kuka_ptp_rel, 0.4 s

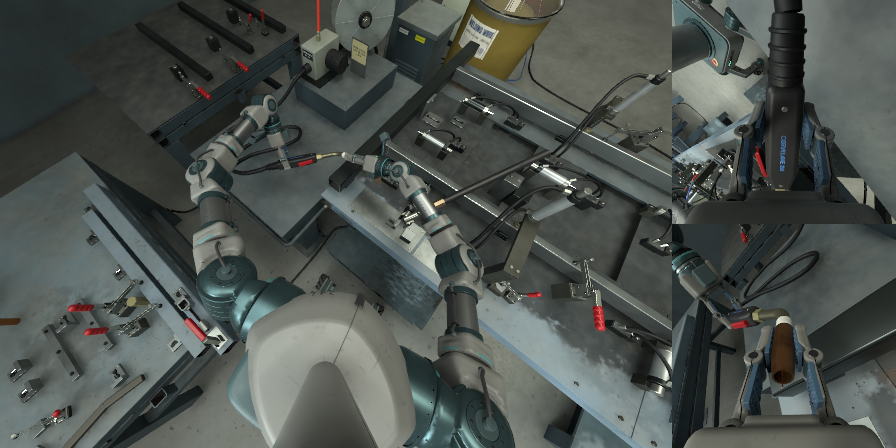R joints 69 0 -69 60 -82 36 -6, 607 234 264, 18 90 -40, 70 -41 -59, 20. L joints 70 56 -60 57 95 -104 -56, 505 465 206, -26 -37 -89, 78 46 -42, 36. Torso joints 280. Base. Camera 102 34 952, 33 17 -93, 47 -88 0

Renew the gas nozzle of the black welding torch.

R: PTP_REL {A1 -0.07, A2 0.76, A3 0.00, A4 1.29, A5 -0.81, A6 -0.13, A7 -5.28}
R: GRIP(1.0)
L: GRIP(0.0)
